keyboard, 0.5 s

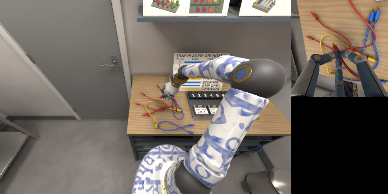R 133 608 516, -27 95 17, 82 32 -47, 5, tips 0 -11 147, 8 4 147, -10 4 147. Base. Head 0 50. Camera 734, 0 77 64, 100 0 0

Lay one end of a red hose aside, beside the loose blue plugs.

> d37 r13 s23 k1 q10 l3 x5 thumb 0 -5 0 index -1 2 0
